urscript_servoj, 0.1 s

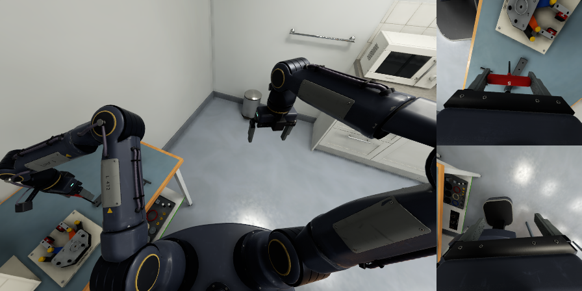R joints -4 7 13 97 -21 83 20, 394 -207 371, 0 0 -100, 0 -100 0, 110. L joints -9 58 -101 101 59 74 73, 311 515 190, 0 -1 -100, 18 98 -1, 83. Torso joints 586. Base. Camera 48 -6 774, 62 -5 -78, -8 -100 0
servoj([-0.0630, 0.1237, 0.2228, 1.6870, -0.3652, 1.4451, 0.3529]) # right
rq_move(0) # right
servoj([-0.1616, 1.0096, -1.7710, 1.7666, 1.0243, 1.2960, 1.2690]) # left
rq_move(62) # left
set_torso([0.586])
set_base([0.000, 0.000, 0.0000])

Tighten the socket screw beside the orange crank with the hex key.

servoj([-0.0985, 1.0339, -1.8382, 1.8124, 1.0661, 1.3403, 1.5840]) # left
rq_move(85) # left
set_base([0.000, 0.000, -0.0001])
